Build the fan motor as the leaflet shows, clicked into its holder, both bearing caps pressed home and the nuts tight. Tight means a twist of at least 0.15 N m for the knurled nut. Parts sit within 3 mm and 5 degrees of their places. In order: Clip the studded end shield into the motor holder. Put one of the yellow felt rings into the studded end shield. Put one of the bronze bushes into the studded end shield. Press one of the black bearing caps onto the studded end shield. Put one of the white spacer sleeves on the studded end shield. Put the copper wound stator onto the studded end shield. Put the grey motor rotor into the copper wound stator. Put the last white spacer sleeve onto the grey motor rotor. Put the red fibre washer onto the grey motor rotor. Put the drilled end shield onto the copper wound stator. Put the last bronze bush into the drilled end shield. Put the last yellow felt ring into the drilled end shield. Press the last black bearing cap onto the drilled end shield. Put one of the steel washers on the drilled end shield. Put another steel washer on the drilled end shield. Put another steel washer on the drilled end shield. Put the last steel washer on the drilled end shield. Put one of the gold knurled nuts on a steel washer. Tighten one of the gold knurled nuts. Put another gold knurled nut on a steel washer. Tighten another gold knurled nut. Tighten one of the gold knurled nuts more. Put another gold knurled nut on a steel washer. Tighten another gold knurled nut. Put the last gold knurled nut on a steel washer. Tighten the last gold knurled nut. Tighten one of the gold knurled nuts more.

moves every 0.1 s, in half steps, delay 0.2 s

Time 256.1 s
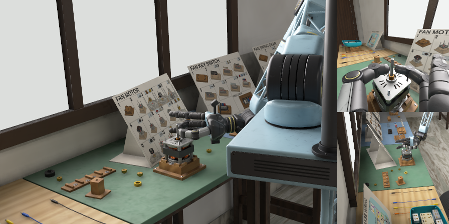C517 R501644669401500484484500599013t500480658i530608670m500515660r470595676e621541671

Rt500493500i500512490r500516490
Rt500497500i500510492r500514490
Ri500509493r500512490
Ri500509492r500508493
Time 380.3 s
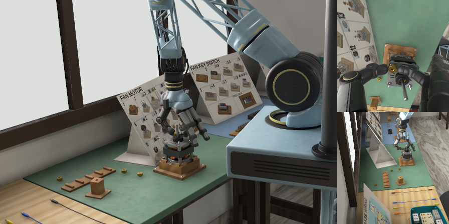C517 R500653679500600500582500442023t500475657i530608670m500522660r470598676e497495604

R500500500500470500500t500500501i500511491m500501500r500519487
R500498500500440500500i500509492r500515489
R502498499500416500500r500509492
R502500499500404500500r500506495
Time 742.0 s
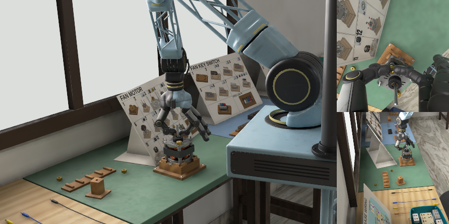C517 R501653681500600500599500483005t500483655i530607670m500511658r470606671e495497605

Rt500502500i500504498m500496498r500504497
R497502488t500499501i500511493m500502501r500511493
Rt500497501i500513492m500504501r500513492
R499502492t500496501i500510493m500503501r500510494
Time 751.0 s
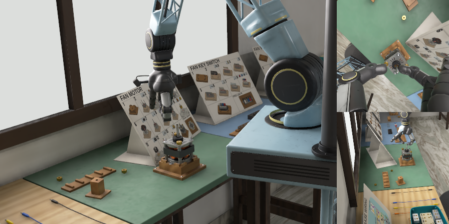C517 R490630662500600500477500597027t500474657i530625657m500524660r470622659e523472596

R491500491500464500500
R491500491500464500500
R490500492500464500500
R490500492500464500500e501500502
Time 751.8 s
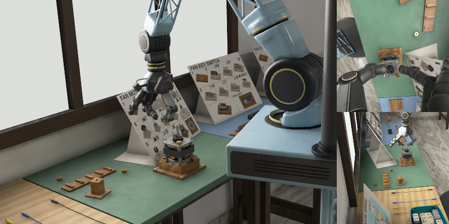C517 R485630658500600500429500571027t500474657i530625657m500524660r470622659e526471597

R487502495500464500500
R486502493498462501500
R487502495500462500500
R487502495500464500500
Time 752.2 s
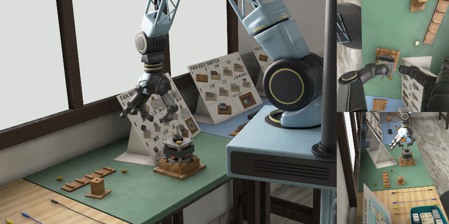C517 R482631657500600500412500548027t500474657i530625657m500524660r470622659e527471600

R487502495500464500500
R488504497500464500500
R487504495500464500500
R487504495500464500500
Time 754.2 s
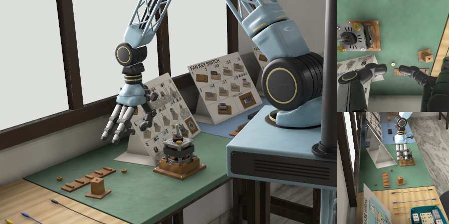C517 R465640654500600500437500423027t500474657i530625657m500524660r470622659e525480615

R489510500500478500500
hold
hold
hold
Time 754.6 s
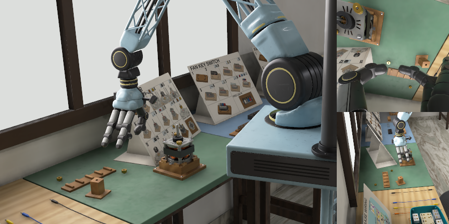C517 R462642654500600500451500413027t500474657i530625657m500524660r470622659e524482618

R490508502501486502500
R481516502500470500500
R480520505500462500500
R480522505500462500500
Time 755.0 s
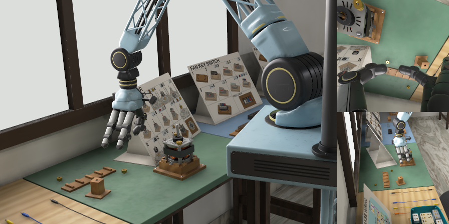C517 R460644654500600500460500408027t500474657i530625657m500524660r470622659e523484620

R478534510500466500500e480530524
R471548518500468500500
R470564527500470500500
R474574534501472502500
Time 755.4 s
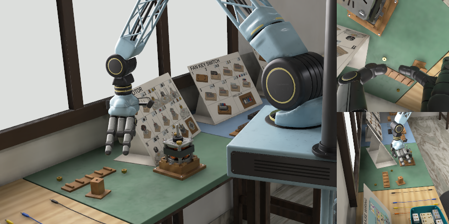C517 R455651656500600500486500401027t500474657i530625657m500524660r470622659e519491626

R482578537501478502500
R485578535501484502500
R493564527501492502500
R499546518
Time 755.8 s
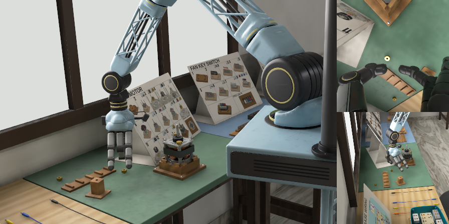C517 R451668664500600500504500400027t500474657i530625657m500524660r470622659e513505637

R502522510
hold
R500500500
hold
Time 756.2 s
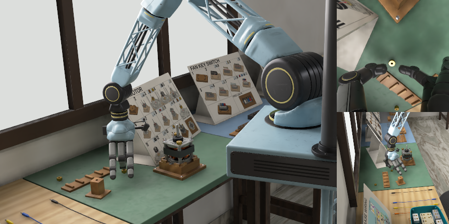C517 R451674667500600500504500400027t500474657i530625657m500524660r470622659e512510640

hold
hold
R500510500
R498522501
R498528501
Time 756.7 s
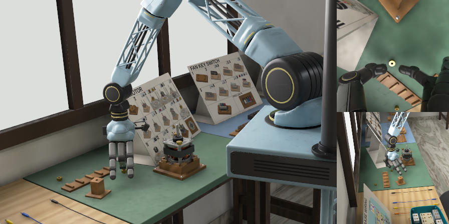C517 R451674667500600500504500400027t500474657i530625657m500524660r470622659e511511640

R498526501
R500518500
R500514500
R500508500
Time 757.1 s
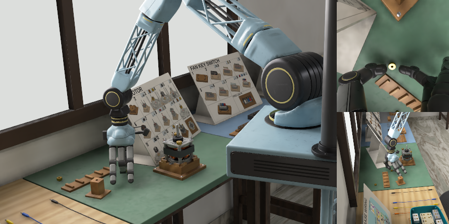C517 R450680667500600500504500400027t500474657i530625657m500524660r470622659e509514641

R500504500
R500502500
hold
hold
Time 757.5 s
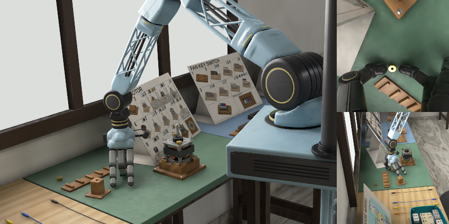C517 R450681667500600500504500400027t500474657i530625657m500524660r470622659e508515641

hold
Rt500503500m500497500r500502498
Rt500505500m500495500
hold
Rm500495500r500503497
Rt500503500m500495500
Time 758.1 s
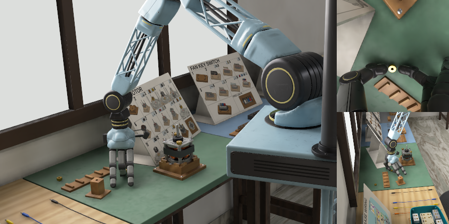C517 R450681667500600500504500400021t500477657i530625657m500521660r470621660e508515641

Rt500499500m500499499
Rt500501499i500497503m500496498r500502498
Rt500503498i500493506m500493496r500498502
Rt500505497i500493506m500492496r500494505
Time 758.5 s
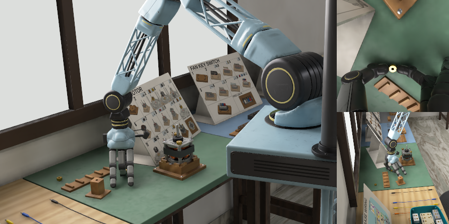C517 R450681667500600500504500400017t500478658i530625657m500519660r470621661e508515641

Rt500506497i500492506m500491496r500492506
Ri500492506m500492497r500491506
Ri500492506r500492506
Ri500492506r500492506
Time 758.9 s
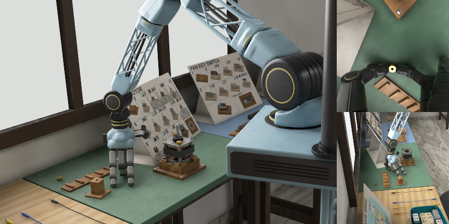C517 R450681667500600500504500400015t500479657i530617663m500517659r470616664e509515642

Rt500506498i500492505m500491496r500492505
hold
Ri500492505r500495504
Ri500492505r500492505
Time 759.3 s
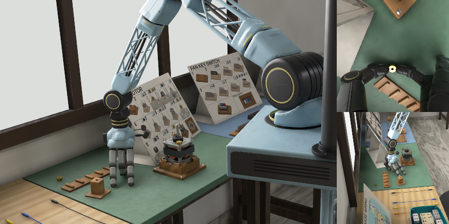C517 R450681666500600498504498400014t500479657i530612667m500517659r470612667e510516642

hold
hold
R501500502i500492505r500492505
R501496502
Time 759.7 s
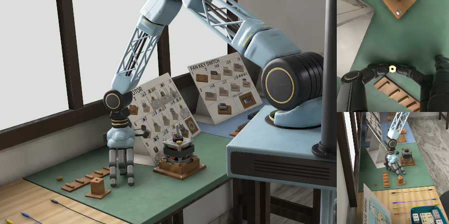C517 R450681666500600498504498400014t500479657i530611668m500517659r470611668e510516643

R501492502i500492505r500492505
R501488502i500492505
R500484500
R499482498
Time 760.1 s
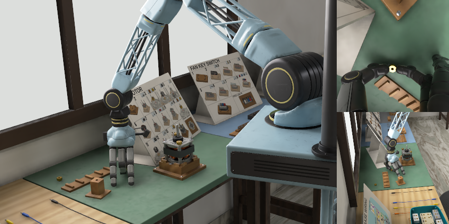C517 R450679667500600499504499400014t500479657i530605672m500517659r470605672e510514641

R497482499i500498501r500498501
R498480501
R501482502
R503484501
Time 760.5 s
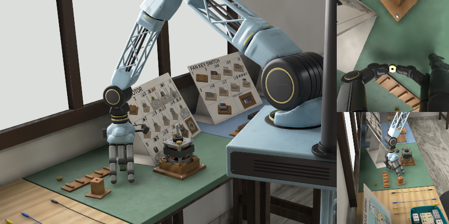C517 R450676667500600500504500400014t500479657i530600675m500517659r470601674e511511640

R500490500i500499500r500498501
hold
R500500500i500498500
Ri500497501r500499500
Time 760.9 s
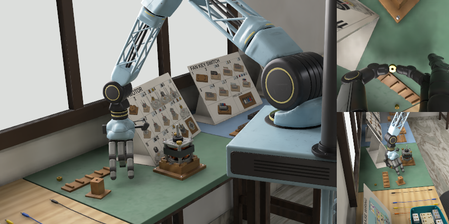C517 R450673667500600500504500400014t500479657i530598675m500517659r470600674e512509639

hold
Ri500498501m500491497r500498500
Rt500506497r500497501
hold
R499496498
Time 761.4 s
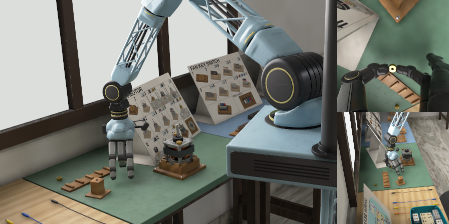C517 R450673667500600500504500400014t500479657i530595676m500517660r470597675e512509639

R501484493
R505468487
R513446481500498500500
R520432476
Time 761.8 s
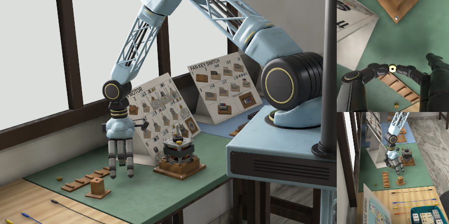C517 R451669665500600500504500400014t500480657i530595676m500517660r470596676e513507638

R529428476500496500500
R537430479499494498500
R541432484499494498500e546442470
R544432485499494498500e549444469
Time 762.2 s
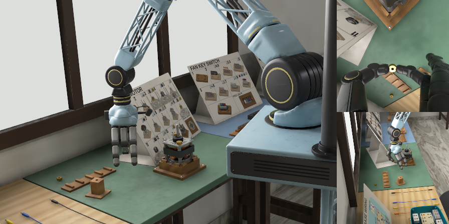C517 R457655660500600501507501400014t500480657i530595676m500517660r470596676e522494632

R552438485497492499500e556448474
R563448489498490501500e561452479
R571458496500490500500e561458483
R575466501499490498500e560466486
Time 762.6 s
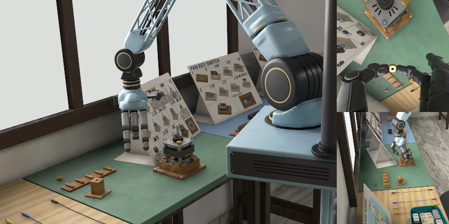C517 R468641657499600501513501401014t500480657i530595676m500517660r470596676e533482625

R577472505499490498500
R577474505497490499500
R578476506497488499500
R577482511499486498500
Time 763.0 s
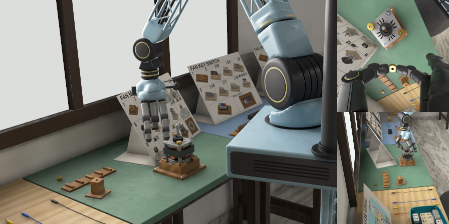C517 R484635658499600500521501402014t500480657i530595676m500517660r470596676e546475622

R578492517500484500500
R577498524500482500500
R575506530499480498500
R569516535499480498500
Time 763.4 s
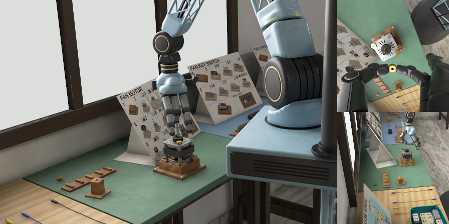C517 R503633662499600500535501406014t500480657i530595676m500517660r470596676e558471621

R550540532499484498500
R529558526500488500500
R511558515
R502544505
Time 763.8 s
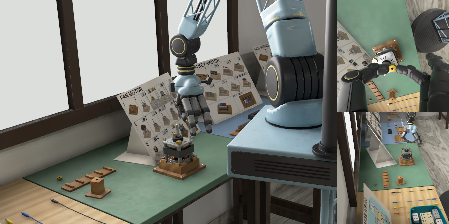C517 R512640668500600500544500410014t500480657i530595676m500517660r470596676e563475628

R500522500
R500508500
hold
hold
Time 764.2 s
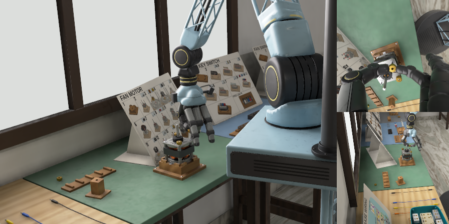C517 R513646669500600500545500411014t500480657i530595676m500517660r470596676e561478633

hold
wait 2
R500504500
R498510501
R498512501
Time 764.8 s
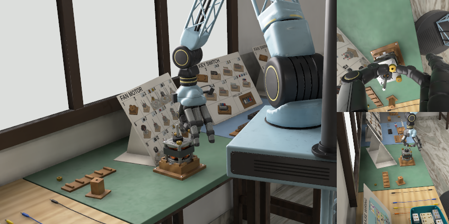C517 R513646669500600500545500411014t500480657i530595676m500517660r470596676e560478633

R498510501
R500504500t500505498m500491495r500499501
hold
hold
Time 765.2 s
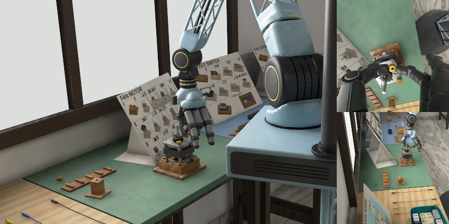C517 R512649669500600500545500411014t500480657i530595676m500517660r470596676e559480634

hold
hold
hold
hold
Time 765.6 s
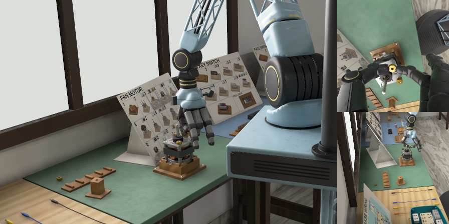C517 R512649669500600500545500411014t500479658i530595676m500517660r470595677e559480634

R500504500
R502506499
R500508500
R500506500
R500506500
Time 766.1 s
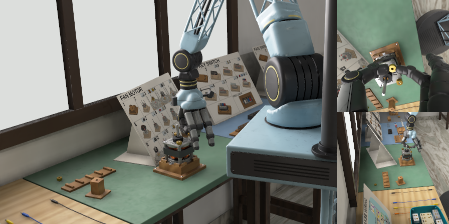C517 R512650669500600500545500411014t500479658i530595676m500517660r470595677e559480635

R499506498
R499506498
R500506500
R500506500t500506498m500492497
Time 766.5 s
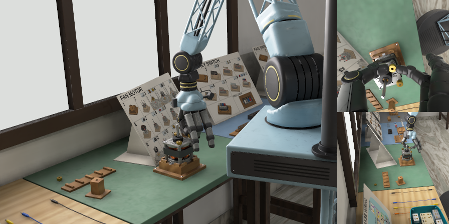C517 R512651669500600500545500411010t500481657i530595676m500514659r470595677e558481635

R500506500
R501506497t500505498
hold
R501506497
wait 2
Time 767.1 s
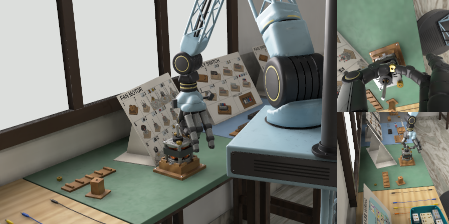C517 R512652669499600500545501411010t500481657i530595676m500514659r470595677e558481636

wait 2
R501506497500532500500
R501506497500564500500
R501506497499578498500
R502506499497578499500
R501506497498578501500
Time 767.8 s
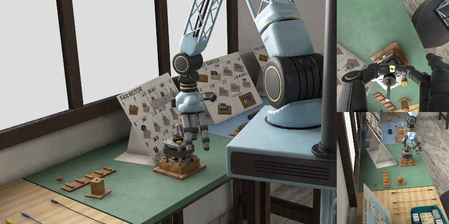C517 R512652669500600501509501400010t500481657i530595676m500514659r470595677e553480633

R501506497500574500500
R501506497499546498500
R501506497499516498500
hold
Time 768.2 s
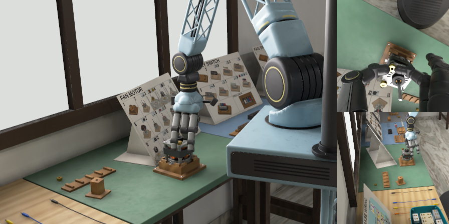C517 R512652669500600501461500408010t500480657i530595676m500514659r470595677e548479630

hold
Rt500504499m500494498
Rt500501499m500498499
Rt500499500m500500501
Rm500501500
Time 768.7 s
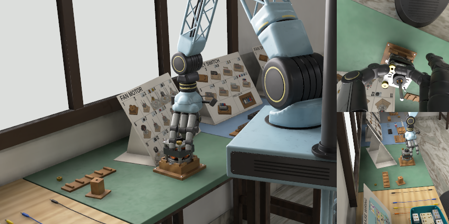C517 R512652669500600501460501408010t500481656i530595676m500514659r470595677e547479629

hold
Rt500499500m500501499
Rt500496501m500503500
Rt500493501i500510495m500507500r500510495
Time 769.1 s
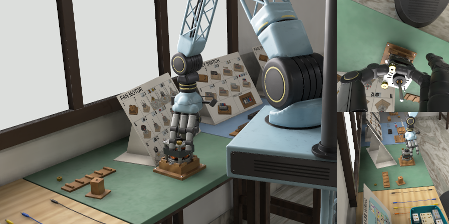C517 R512652669500600500460500408013t500479656i530595676m500516659r470595677e547480630

Rt500493502i500517491m500507501r500517491
Rt500496501i500517490m500504501r500517490
R500500500500494500500t500500501i500516489r500513491
R500500500500466500500t500502500i500514490r500509493e509500505
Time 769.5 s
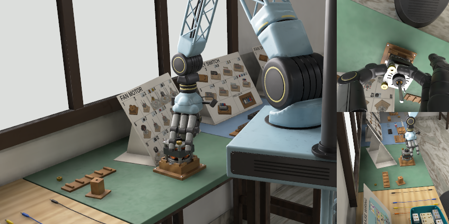C517 R512653668500600500460500408026t500473657i530607670m500522659r470608670e547480630

R501500502500438500500i500510492r500510492e521502512
R501500502500424500500i500506495r500508493e531504519
R500500500500420500500e534506522
R500500500500420500500r500502498e536506521
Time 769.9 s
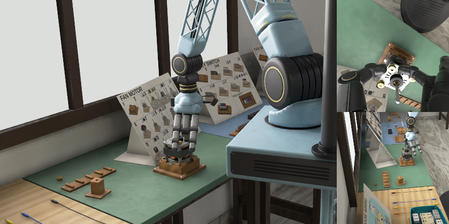C517 R512653669500600500491500400025t500474657i530623659m500523660r470621660e551480632

R500500500500426500500r500504496e533506520
R500500500498454501500e521504512
Re509502505
Rr500505496
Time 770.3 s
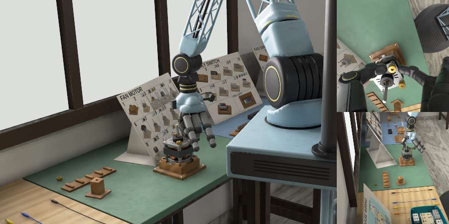C517 R512652669500600500546500411025t500474657i530625657m500523660r470621660e557482636

hold
R500500500501500502500r500502498
hold
hold
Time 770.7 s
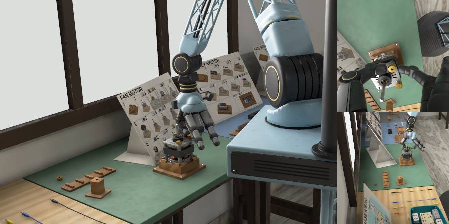C517 R512653669500600500548500412025t500474658i530625657m500523660r470625657e558482636

Rt500502500m500498500
Rt500505500m500495500
R500500500
Rt500504500m500495500
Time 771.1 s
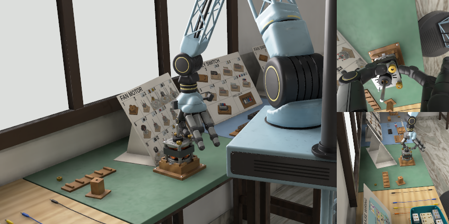C517 R512653669499600500548500412021t500476658i530625657m500521660r470625657e558482636

R500500500t500498500m500495500
Rt500500499i500499501m500497498r500499501
Rt500503498i500495504m500494496r500494505
Rt500506497i500493506m500492495r500493506
R501500502500506500500i500493506r500492506
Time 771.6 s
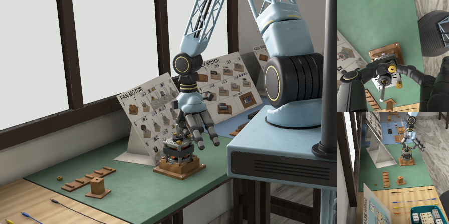C517 R512653669499600500548500412017t500477657i530623658m500517660r470623659e558482636

R500498500500534500500t500506498i500492506m500491496r500492506
R500498500499564498500i500492506r500492506
R500500500499578498500i500492506r500492505
R500500500500580500500i500492505m500491496r500492505
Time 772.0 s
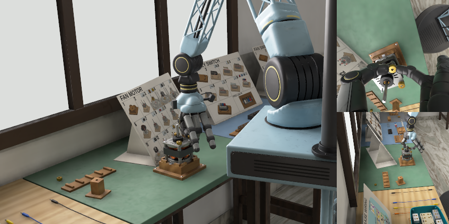C517 R512653669500600500518500402014t500479657i530612667m500517659r470612667e555481635

R500498500500580500500i500493504r500492505
R500498500500574500500i500495503r500492505
R500500500502546499500i500494503r500492504
hold
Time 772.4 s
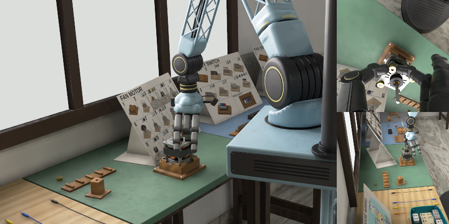C517 R512653669500600500466500406014t500479657i530605672m500517660r470603673e548480631

hold
Ri500496502r500497501
Rt500504498m500493497
Rt500501499i500499500m500497499r500501500
Rt500499500i500502499m500501500
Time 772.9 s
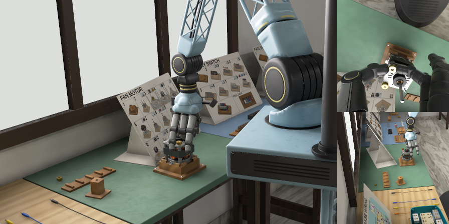C517 R512653669500600501460501408014t500479657i530598675m500517660r470595676e546480630

hold
Rt500499500
Rt500499500m500501500
Rt500497500m500503500
Rt500496500m500504500
Ri500502499r500502499
Rt500499500i500513492m500502500r500514492
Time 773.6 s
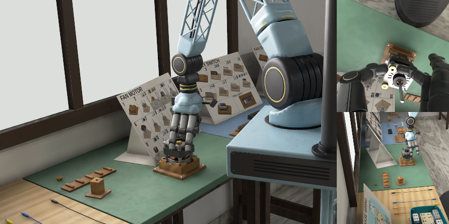C517 R512653669500600501460501408022t500475657i530600674m500521660r470598675e547480630

R500500500500494500500i500516490r500520488
R500500500500466500500i500516489r500519487
R500500500500438500500i500512491r500511491
R503500501500424500500i500508493r500508493
